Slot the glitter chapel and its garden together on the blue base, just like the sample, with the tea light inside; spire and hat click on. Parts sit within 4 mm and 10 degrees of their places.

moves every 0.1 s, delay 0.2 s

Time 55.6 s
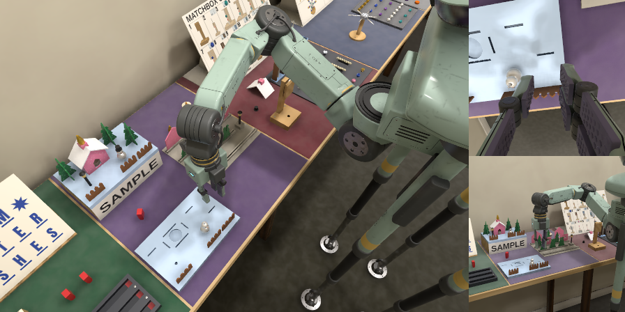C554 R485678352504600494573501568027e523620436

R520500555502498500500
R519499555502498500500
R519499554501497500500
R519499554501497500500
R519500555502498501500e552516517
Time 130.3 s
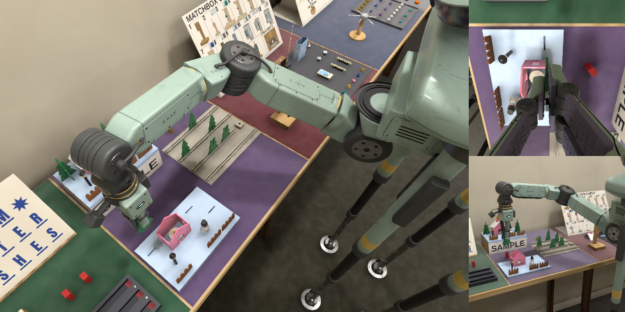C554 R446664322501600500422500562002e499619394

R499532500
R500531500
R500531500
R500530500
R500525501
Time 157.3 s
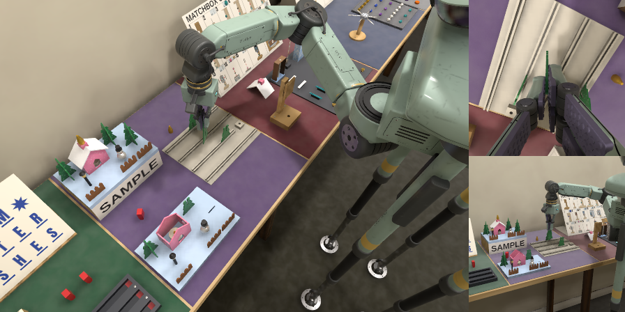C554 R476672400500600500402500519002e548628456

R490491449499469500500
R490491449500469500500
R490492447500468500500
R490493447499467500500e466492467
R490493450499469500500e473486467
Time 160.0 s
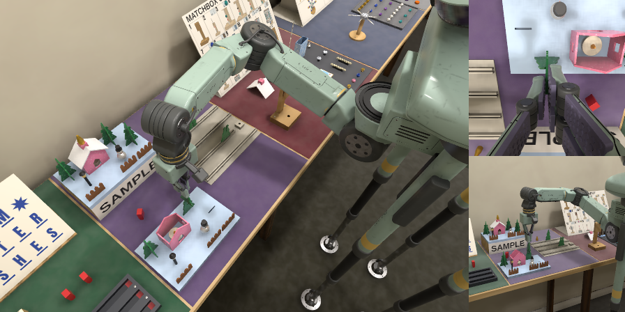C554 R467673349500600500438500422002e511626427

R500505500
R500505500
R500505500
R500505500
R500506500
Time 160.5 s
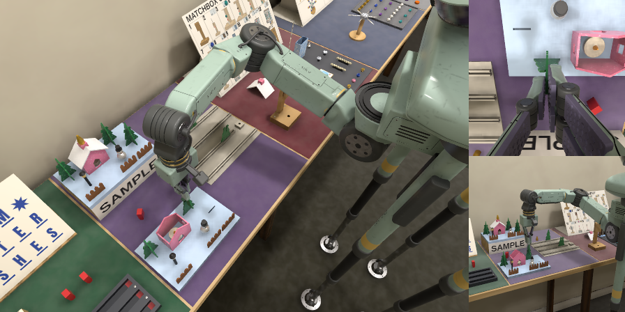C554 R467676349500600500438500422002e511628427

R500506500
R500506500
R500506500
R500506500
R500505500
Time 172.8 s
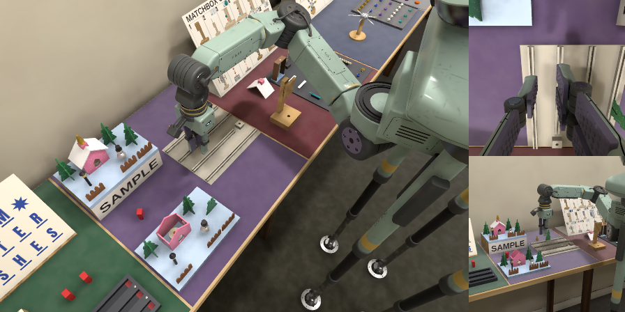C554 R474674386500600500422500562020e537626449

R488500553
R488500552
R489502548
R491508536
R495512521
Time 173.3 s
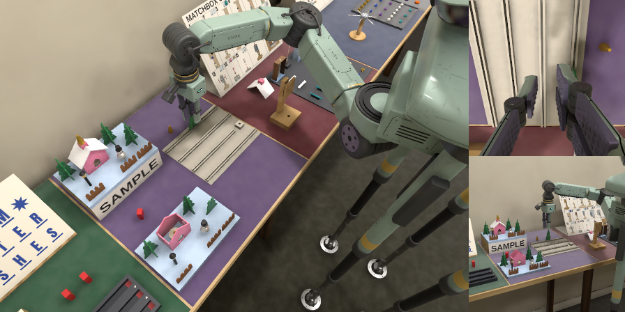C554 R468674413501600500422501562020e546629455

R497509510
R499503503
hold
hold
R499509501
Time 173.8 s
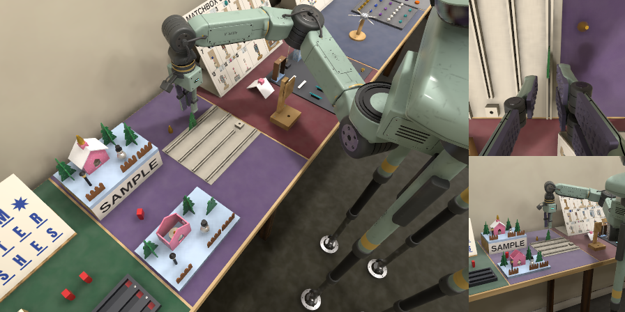C554 R465678425500600500422500562020e548632456

R498519503
R498524503
R499521501
R500513500
R500505500
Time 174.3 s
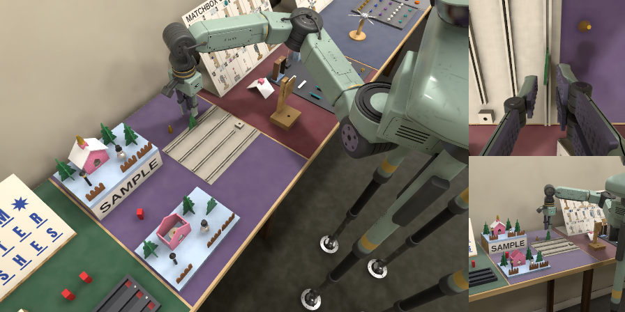C554 R464684425500600500422500562020e548635457

hold
R500500499500500501480
hold
hold
hold
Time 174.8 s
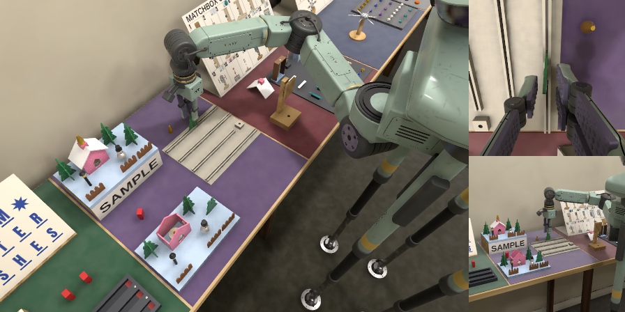C554 R464687425500600500422500562019e548637458

hold
hold
hold
hold
hold
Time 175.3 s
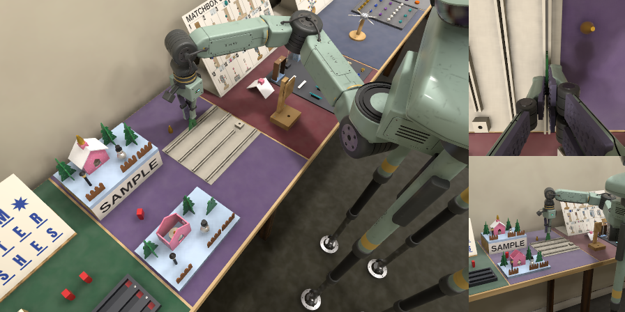C554 R464688425499600500422499562002e548637458

hold
R500487500
R501475497500501499500
R503469488500506500500
R506473478500513500500
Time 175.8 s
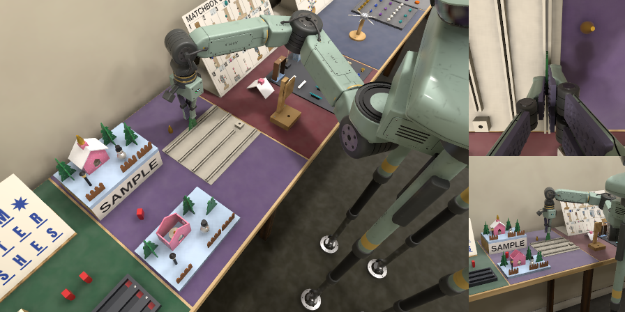C554 R464686425500600500422500562002e548636457

R508479464500522500500
R511485453500528499500
R512489447499531499500
R513490445499533500500e487483488
R513491446499533500500
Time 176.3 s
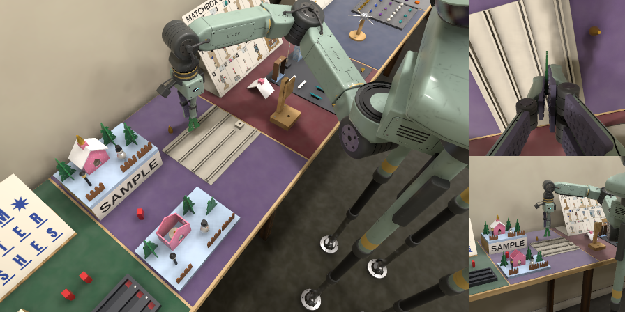C554 R468673411500600501443499582002e546626454

R513491445499533500500
R513491445499533500500e480485482
R513492445499533500500e476491481
R513492444499533500500e472496479
R512492446500532500500e470498477
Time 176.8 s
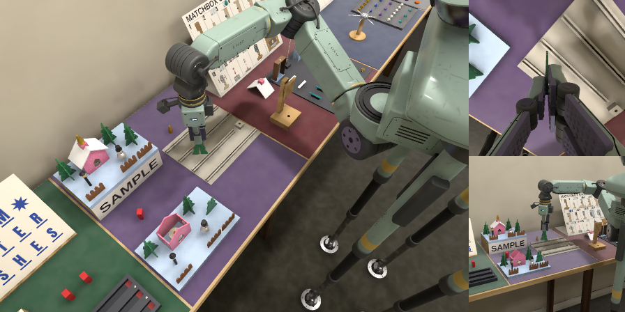C554 R475668383500600500499500600002e538616446

R512493448500531500500e469502476
R512496451499530500500e473498475
R509504465499522500500e479504482
R504512481499512500500e484514492
R501511493e490515498
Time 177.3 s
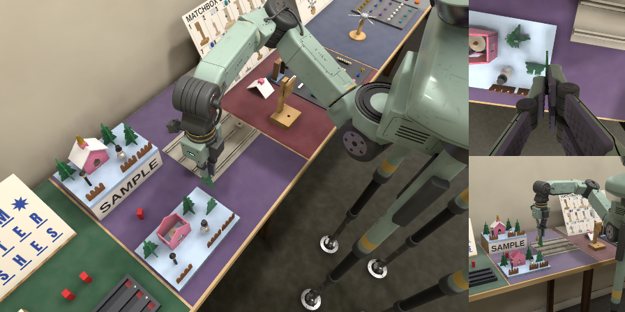C554 R482665354500600501553500585002e523615434

hold
R500500500500500500500
hold
hold
R500501500
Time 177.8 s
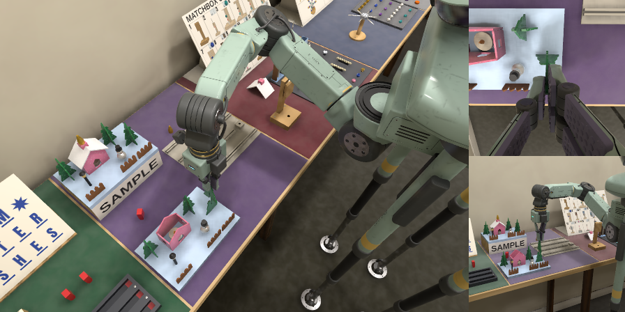C554 R483668349500600500562500578002e519619432

R500503500
R500505501
R500505501
R500505500
R500506500
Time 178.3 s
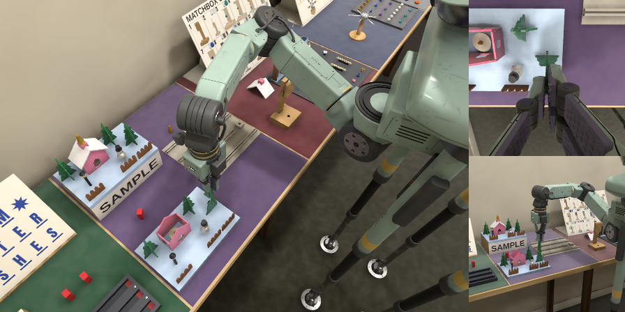C554 R483669349500600500562500578002e519619432

R500506500
R500505500
R500505499
R500506500
R500506500
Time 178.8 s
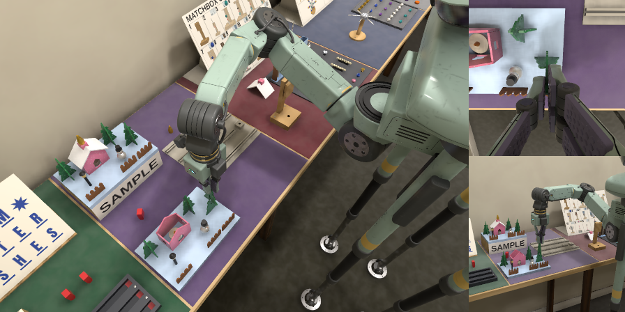C554 R483672349500600500562500578002e518620432

R500506500
R500506500
R500505500
R500505500
R500505500
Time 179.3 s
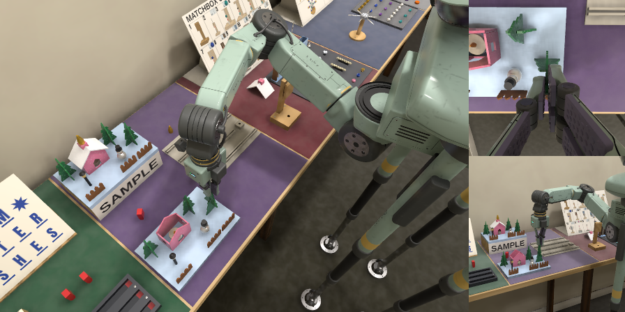C554 R483676349500600500562500578002e518622432

R500506500
R500506500
R500506500
R500505500
R500505500
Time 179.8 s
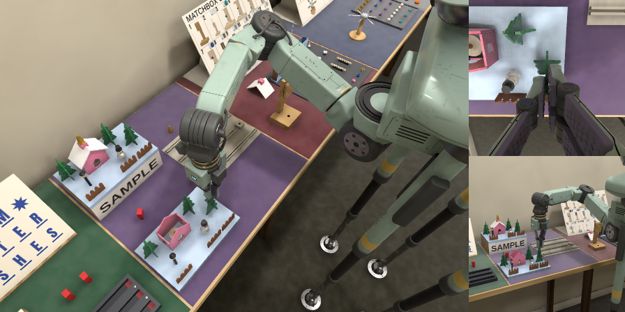C554 R483678349500600500562500578002e518623433

R500506500
R500506500
R500506500
R500506500
R500505500
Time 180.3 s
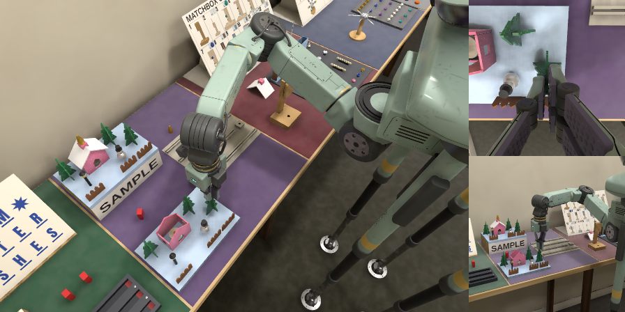C554 R483681349500600500562500578002e517624433

R500505500
R500505500
R500506500
R500505500
R500503500
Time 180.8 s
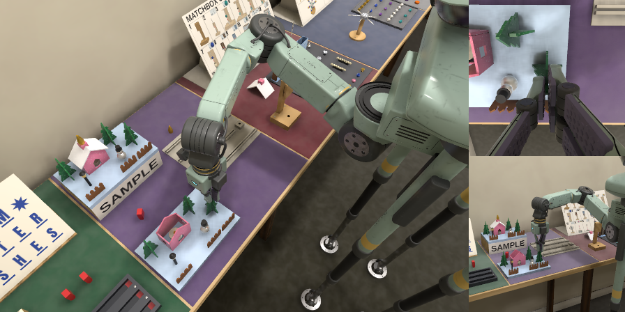C554 R483684349500600500562500578002e517625433

R500502500
hold
hold
R500501500
R500501500500500500514
R500501500500500500508
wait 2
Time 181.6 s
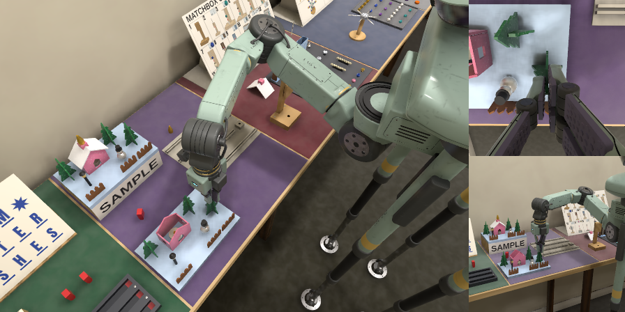C554 R483685349500600500562500578005e517626433

R500498500
R500488500
R500475501
R502466506
R505467513500497500518e512491508
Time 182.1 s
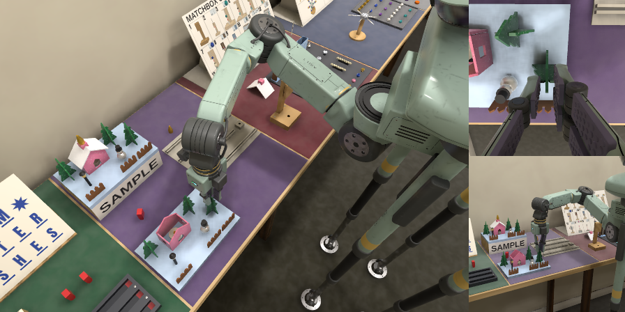C554 R483683349500600500562500578014e517625433

R510478529500490500500e521502521
R515492544500483499500e530513532
R518502553500480499500e537522538
R519506556500479500500e547515537
R519507557501479500500e554508534
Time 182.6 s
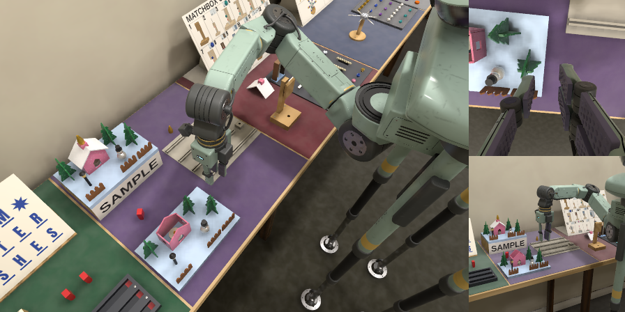C554 R487671361499600500551501586030e526623441

R519507556501480499500e557502528
R519507555501480499500e557505524
R519507556501480500500e560503519
R519507556500480500500e559504514
R519507556501480499500e558501509
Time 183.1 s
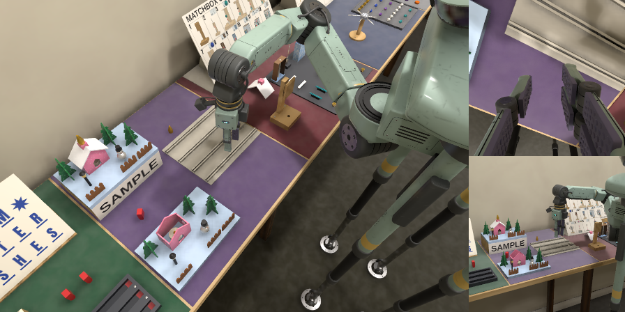C554 R496674390500600500517500599032e554629458

R519507556501479499500e554503505
R519507555501480500500e553502501
R519507555500480500500e549502498
R519507556501480500500e543508497
R519507556501480500500e539503494
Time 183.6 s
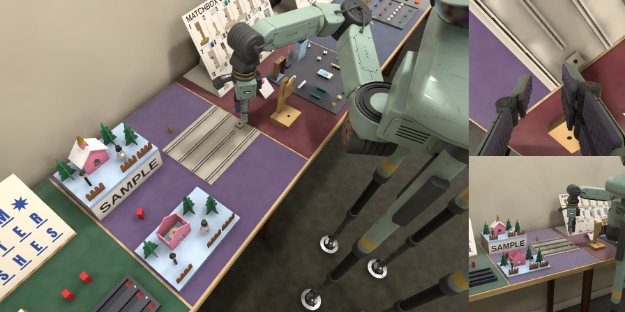C554 R506678419500600500480500598032e585631463

R519507555501480500500e534502493
R519506556501479500500e529507494
R519507556501479500500
R518507554501480499500e519505495
R518507552501481499500e515496494
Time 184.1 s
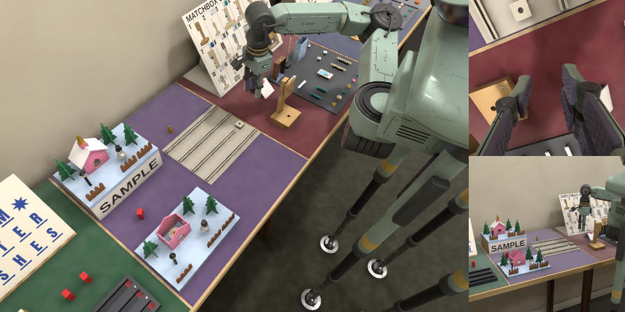C554 R516681449499600500446500584032e605634460

R514507542501485500500e510498496
R509508529501489500500e507503498
R504506514
hold
R500500500
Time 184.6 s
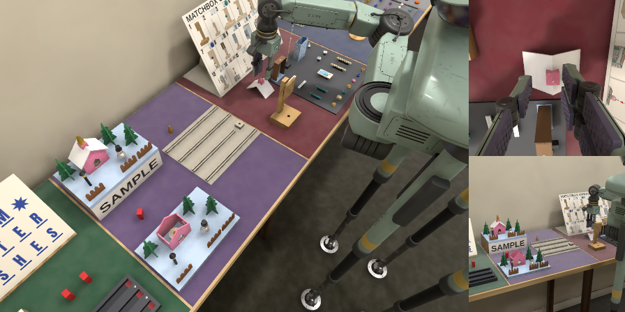C554 R524685473500600499424500565032e613636458

hold
R499501500
R498508501500499500500
R497516502
R497521502
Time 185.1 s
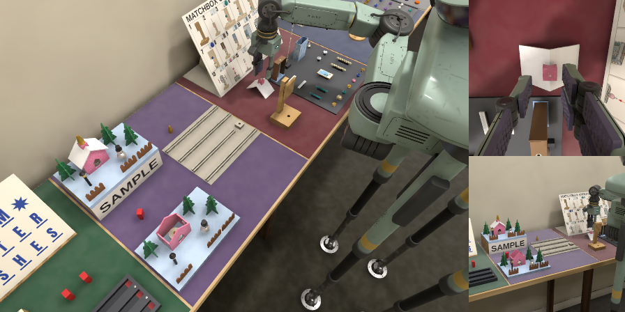C554 R524686474500600500423500564032e613636458

R499519501
R500512499
hold
hold
R500500500500500500468
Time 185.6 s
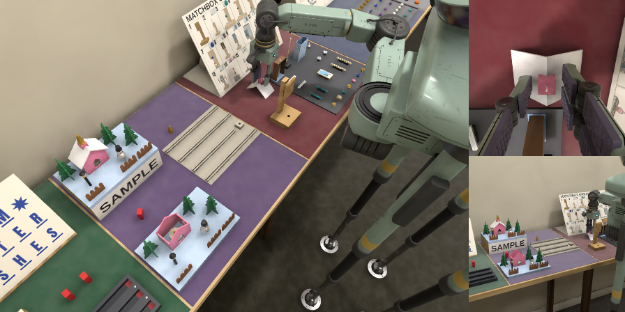C554 R524694474500600500422500563032e612641459

hold
hold
hold
hold
hold
hold
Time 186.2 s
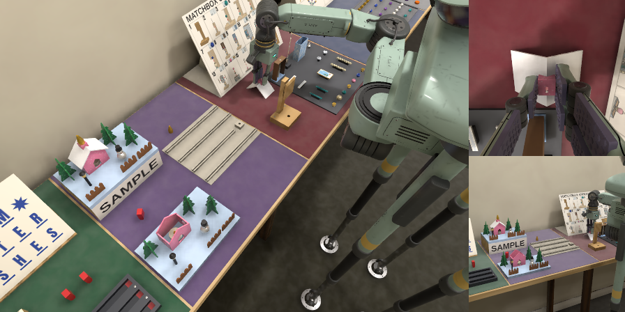C554 R524694474500600500422500563017e612641459

hold
hold
hold
R500488500
R499476498
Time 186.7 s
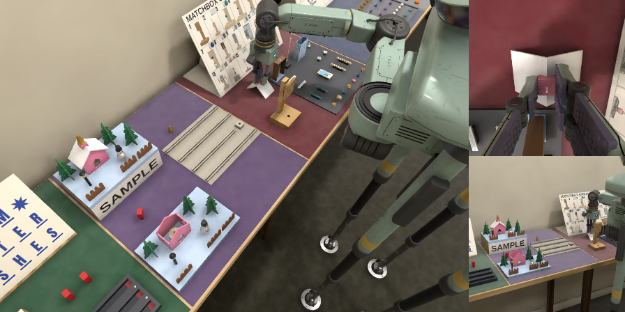C554 R524694474500600500422500563017e612641459

R496469491500502500500
R492470482500505500500
R485476469500510500500
R480485457499514500500
R477489450499516500500
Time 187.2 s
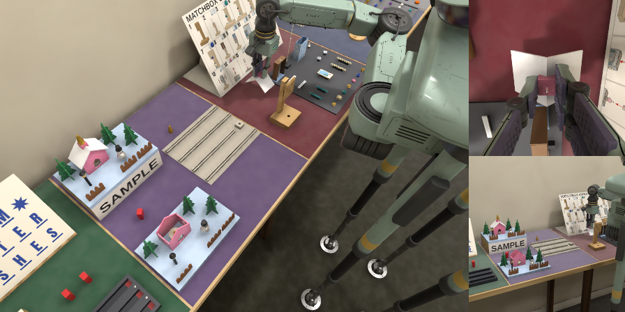C554 R522683471500600501425500566017e611634458

R477491450500516500500
R477491449500516500500
R478492449499515500500
R477492449499516501500
R476492449499516501500
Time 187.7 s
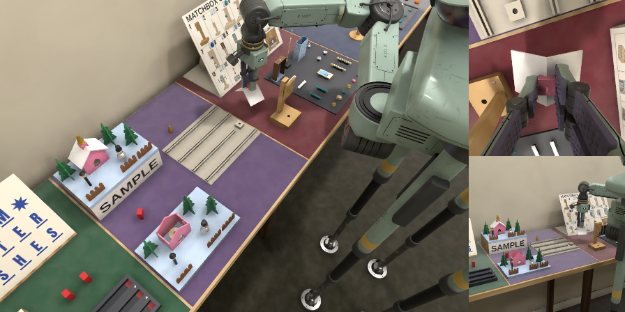C554 R511677446500600501445499584017e600625459

R477491450499516500500e461488499
R477491450499515500500e457496500
R477492449499516501500e453501499
R477492450500516500500e451500496
R477491449500516500500e448501493
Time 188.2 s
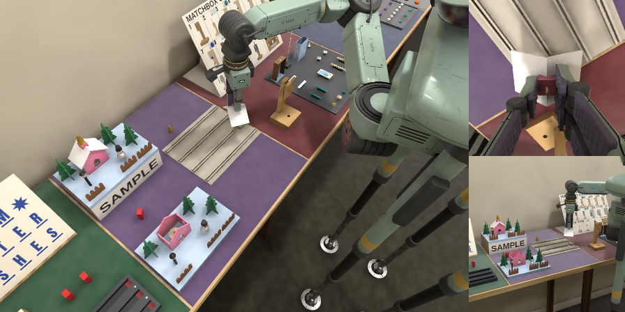C554 R499672419500600500471500596017e580617459

R476491449500516500500e448499489
R477492450499516501500e451494483
R477492450499516501500e450498480
R477491449500516501500e451496476
R477491449500516500500e451498473
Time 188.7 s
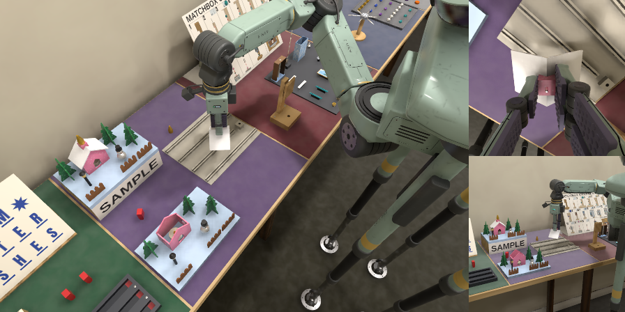C554 R487668392500600500500500600017e553616453

R477492450500516500500e453499470
R477492450499516501500e459495467
R477492449499516501500e460497464
R477491450500516501500e461501462
R477492450500516501500e465499459
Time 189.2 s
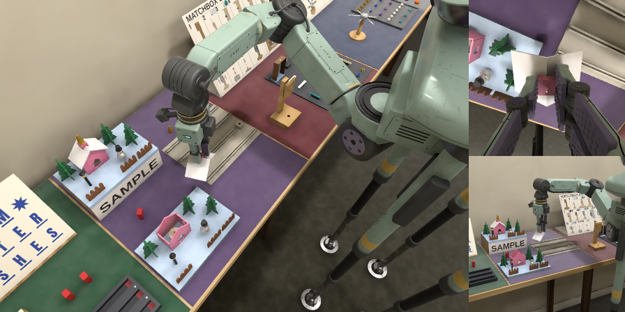C554 R475663366501600500529499596017e528614437

R477492450500516501500
R479495453499516501500
R481502459499514501500e475508464
R486513471500509501500e479518476
R492524483500504500500
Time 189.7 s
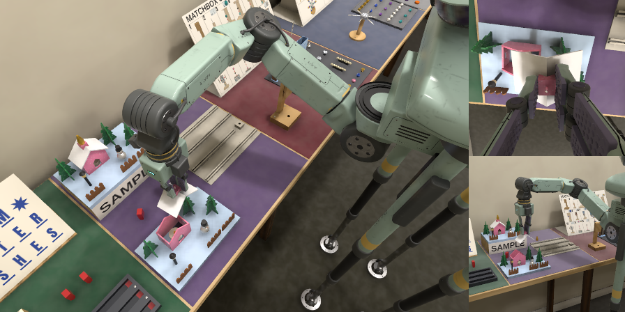C554 R463659339501600500555499583017e510612415

R496529494
R499530499
R500529500
R500525500
R500514501
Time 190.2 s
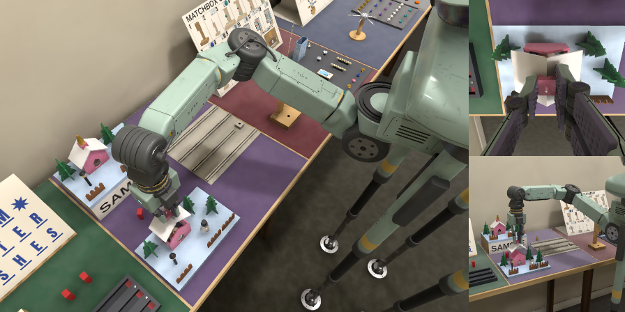C554 R459671331500600500562499578017e503620408

R500505501
hold
hold
R500501500
R500502500
R500503500
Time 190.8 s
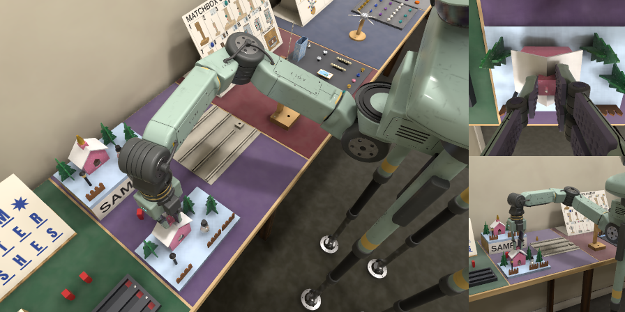C554 R459678331500600500562500578017e503623409

R500504500
R500505500
R500505500
R500504500
hold
